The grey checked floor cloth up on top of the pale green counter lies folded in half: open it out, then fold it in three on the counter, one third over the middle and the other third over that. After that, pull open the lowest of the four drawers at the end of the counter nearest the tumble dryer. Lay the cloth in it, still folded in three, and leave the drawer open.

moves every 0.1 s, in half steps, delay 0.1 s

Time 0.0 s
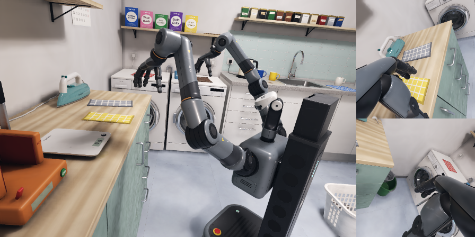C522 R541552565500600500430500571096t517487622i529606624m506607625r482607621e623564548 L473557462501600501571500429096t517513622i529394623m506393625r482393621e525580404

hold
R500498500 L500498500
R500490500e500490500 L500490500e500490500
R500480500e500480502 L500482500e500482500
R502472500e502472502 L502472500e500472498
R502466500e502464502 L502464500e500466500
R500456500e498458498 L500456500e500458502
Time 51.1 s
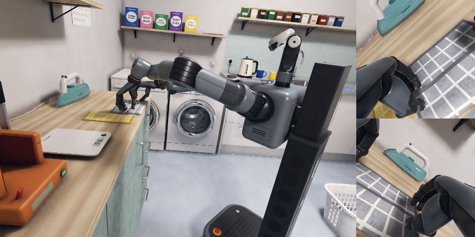C522 R446593543456590504411456509024t517526624i525567624m506567624r486567621e579561541 L442593498521598498597479492023t517473624i525433624m506433625r486433621e506533419

hold
R504480501501500504500t500497500i500504500m500503500r500503500e506484519 L500490500499500504500t500503500i500497500m500497500r500497500
R511460504500502508500t500492500i501509500m500508500r499508500 L498480502499498506500t500508500i501492500m500491500r499491500
R529458510501502512500 L499476504502498508500t500514500i501487500m500486500r499490500
R547468516501502514500 L499476506502498508500t500517500i502483500m500485500r499485500
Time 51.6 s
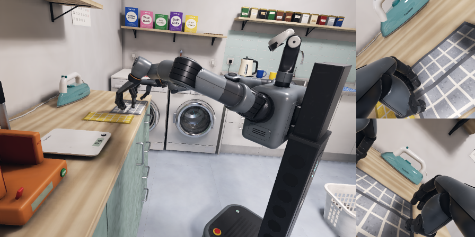C522 R448587543453588505413452509033t517522624i526572624m506571624r485572621e581559545 L441591498518598499598482493032t517477624i526429624m506429624r485428621e506533419

R567480526501502516500 L500480508502492510500t500519500i502482500m500483500r499486500
R585488533500504520500 L499484513500486510500t500519500i502482500m500481500r499484500
R594496537500504518500 L498488517502480510500t500518499i502482500m500480500r498480500
R594502537501504516500 L498490519502476510500t500513499i501487500m500485500r499485499
R594510535503506512500 L498490519503476512500t500508499r499490499
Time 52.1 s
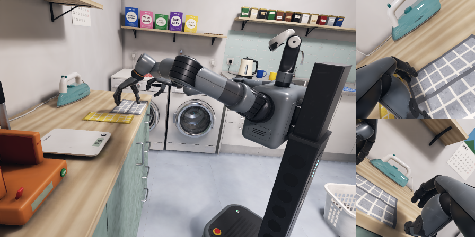C522 R469583551439579508422439511040t517519624i526575624m506575624r485575621e600566570 L441586501509600502599491505088t517505624i528400625m506401625r483403622e506532420

R592518535502508508500e586534547 L498492519502478510500r500495499
R592522537499508506500e589528540 L498496511501486506500
R586520536499506506500
R554512521
R518504506
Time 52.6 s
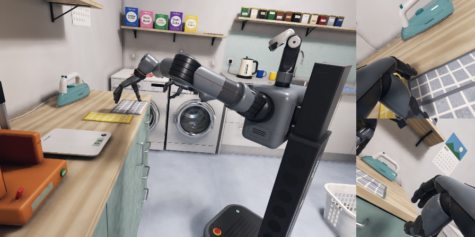C522 R492587560434574513428432515040t517519624i526575624m506575624r485575621e624577582 L440585504503600504598496518096t517510623i529398625m506396625r482396621e505531425

hold
hold
hold
hold
R502500502 L502498502
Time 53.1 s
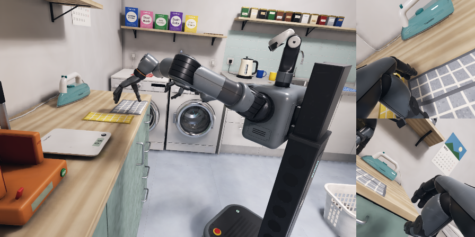C522 R493587560434574513428433515040t517519624i526575624m506575624r485575621e626577583 L440585504503600504598496518096t517510623i529398625m506396625r482396621e505531425

R500500502
R500500502
hold
hold
L501500514500478502500
L501504531499454506500e494492565
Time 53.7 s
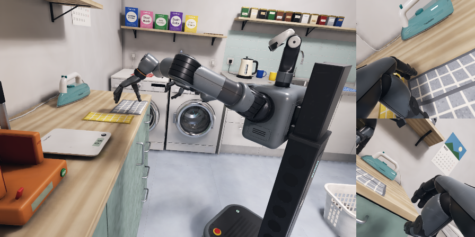C522 R493587561434574513428433515040t517519624i526575624m506575624r485575621e626577583 L440585504503600504598496518096t517510623i529398625m506396625r482396621e505531425

L500506539499446506500e496492583
L500504539499446506500
L501506534499446506500
L500510529499446504500
L498512527498448502500
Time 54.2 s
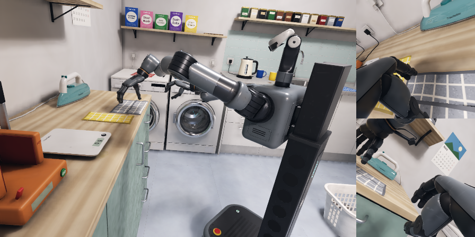C522 R493588561434574513428433515040t517519624i526575624m506575624r485575621e626577583 L440586513496600504579501561096t517510623i529398625m506396625r482396621e504531446

L498514527498448502500
L500514527498446502500
L501514524500450500500
L501508514500470500500
hold
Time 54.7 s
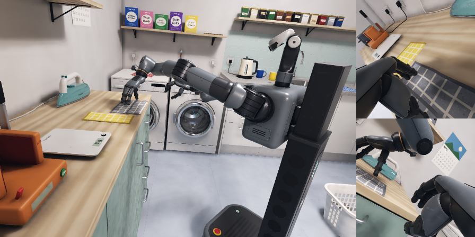C522 R493588561434574513428433515040t517519624i526575624m506575624r485575621e626577583 L440590520495600501540501592096t517510623i529398625m506396625r482396621e508541471

hold
hold
L500500500
hold
L500506500
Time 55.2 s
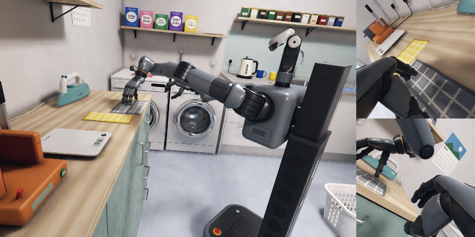C522 R493587561434574513428433515040t517519624i526575624m506575624r485575621e626577583 L440590521495600500536502593096t517510623i529398625m506396625r482396621e509542473

L498514500502500500500
L498520500504500499500e498500498
L498522500
L500518500
L502518500
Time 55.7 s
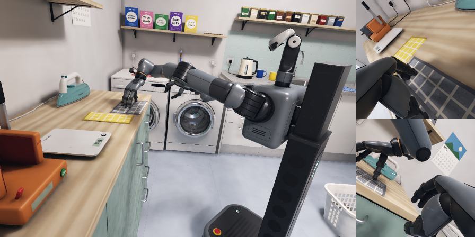C522 R493587561434574513428433515040t517519624i526575624m506575624r485575621e626577583 L440594521495600502536500593096t517510623i529398625m506396625r482396621e509543473

L502514500
hold
L500506498
hold
hold
L485508505500518500500
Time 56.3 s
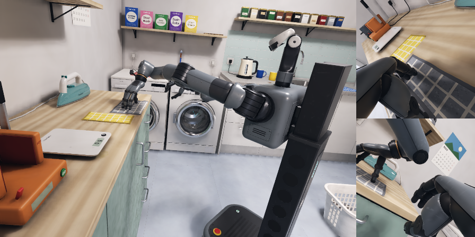C522 R493587561434574513428433515040t517519624i526575624m506575624r485575621e626577583 L440596521495600502536500593096t517511623i529398625m506396625r482396621e508543472

L470510511500538498500
L466510512502546498500
L466510512502546500500
L466510512500546500500
L469510509500548498500e490490472
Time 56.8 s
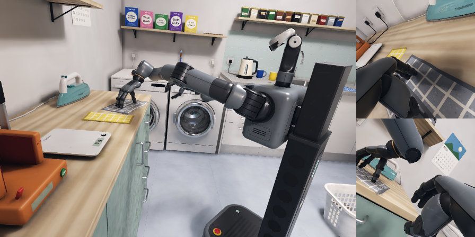C522 R493587561434574513428433515040t517519624i526575624m506575624r485575621e626577583 L433596523495600503566501576096t516512622i529398625m506394624r482396621e506543468

L473510508502548498500t501498501m500502500
L476510503502546500500t501497501
L482512502502546500500m500502501
L485510499502546498500t501496501m500501501
L489510498502548498500
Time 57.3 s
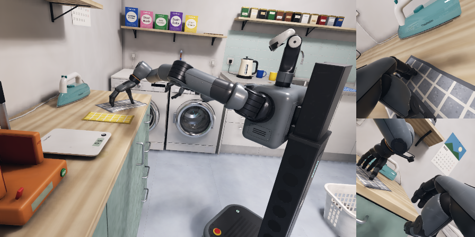C522 R493587561434574513428433515040t517519624i526575624m506575624r485575621e626577583 L427596525497600504591501541096t518512622i529398625m506396624r482396621e504540459

L492512500502548498500t500497501
L496512499500546498500t499498501m500500501e495494458
L498512500500546498500e497494460
L498512500500548498500e495500460
L498514498500548498500t498498500e496504462
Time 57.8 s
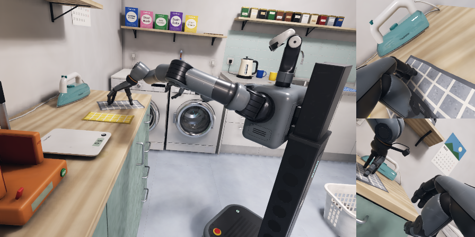C522 R493587561434574513428433515040t517519624i526575624m506575624r485575621e626577583 L425596525499600505600501499096t518510623i529398625m506395625r482396621e502538448

L500514498502546498500t498499500e497506466
L500512498502544498500e496506474
L498512498500528498500
Lt498499500
Lt498499500
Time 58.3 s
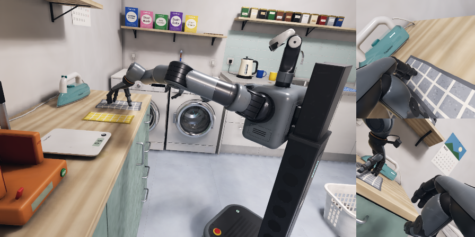C522 R493587561434574513428433515040t517519624i526575624m506575624r485575621e626577583 L425596525500600505594501467096t517510623i529398625m506395625r482396621e501539440

L500512500500502498500
Lm500502500
hold
Lt499499499
L500512500498514498500
L500512500498534498500
L500510498500546498500t500498500
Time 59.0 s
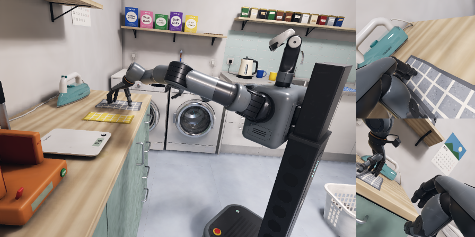C522 R493587561434574513428433515040t517519624i526575624m506575624r485575621e626577583 L425596525500600505593501462096t516510622i529398625m506395624r482396621e501539440

L498510498499548496500t501497501
L500510500499548496500t501497501
L500510502500548498500t501497501
L502510502498548498500
L502510502498550498500m500501501
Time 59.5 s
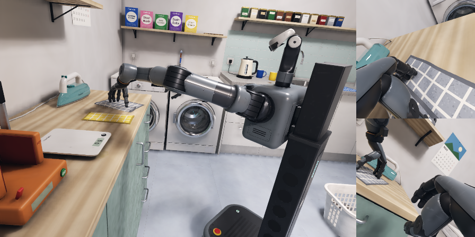C522 R493587561434574513428433515040t517519624i526575624m506575624r485575621e626577583 L425596525503600505569502427094t517507622i529398625m506396624r482396621e500543438

L504510499498550498500
L508510500498548498500
L514510499497548497500
L520510498497548497500e500514539
L524510497498548498500e502510536
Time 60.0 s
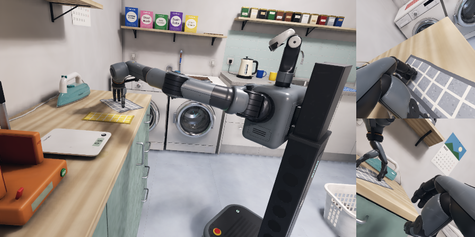C522 R493587561434574513428433515040t517519624i526575624m506575624r485575621e626577583 L427596525504600502530501405093t518506623i529398625m506395625r482396621e499549445

L529508494498550498500e502512536
L533508491497550497500e506512536
L534508488497548497500e507508531
L538508488496548499500m500502501
L542508487496548499500
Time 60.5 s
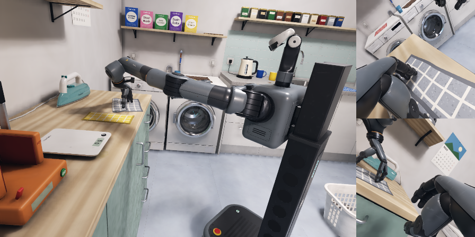C522 R493587561434574513428433515040t517519624i526575624m506575624r485575621e626577583 L434596523505600501486501401092t517506623i529398625m506395625r482396621e500551452

L530508489498534498500t501500500
L513508493498516498500t500504500
Lt500505500
hold
L502508500t500503499m500503500
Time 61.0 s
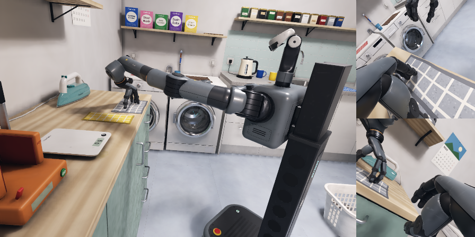C522 R493587561434574513428433515040t517519624i526575624m506575624r485575621e626577583 L440596521504600500463501407096t517509623i529398625m506395625r482396621e500551454

hold
hold
Lt500499500
Lt500499501
L503508495
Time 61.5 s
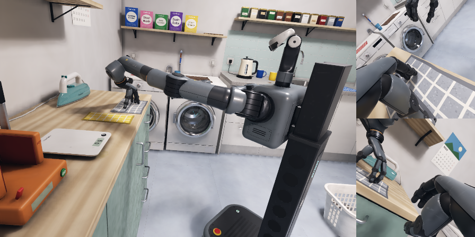C522 R493587561434574513428433515040t517519624i526575624m506575624r485575621e626577583 L440596521505600500463501407096t517512622i529398625m506396624r482396621e500552454

L508508492
L512508489m500502501
L512508489t500499500
L507506492
L503502495
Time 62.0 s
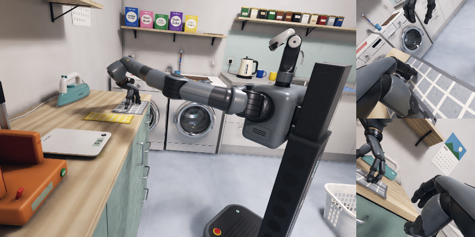C522 R493587561434574513428433515040t517519624i526575624m506575624r485575621e626577583 L443596520504600500463501407096t517511622i529398625m506395624r482396621e499551448

L501492496m500503501
L501482494498496498500
L500470490498490500500m500500501
L500462484498484500500m500498499
L503468485500486500500m500498499
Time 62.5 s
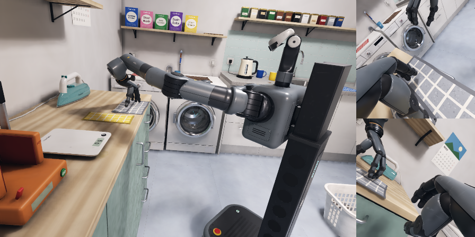C522 R493588561434574513428433515040t517519624i526575624m506575624r485575621e626577583 L443592518505600498467500405096t517510622i529398625m506397626r482396621e499549445

hold
L500498498500498500500
hold
Lt500499501i500499500m500501500r500501500
R492500493 L503496495505486503500t500493501i500505500m500506500r501507500e501490465
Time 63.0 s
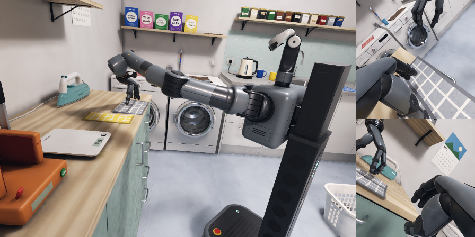C522 R493588561434574513428433515040t517519624i526575624m506575624r485575621e626577583 L443589516505600498472500404096t517510622i529398625m506396625r482396621e499547440

R481500486 L510490490510464506500t500488501i499511500m500512500r501512500
R473498477502498500500 L517486482514450509500i499511500m500512500r501513500
R470498476502496500500 L520484479516448509500i499509499m500512500r501512500
R471498478500496500500 L520484481516448509500t500497499i499510500m500512500r501512500
R471500482500496500500 L519486486514448509500t500498498i499511500m500512500r501512500
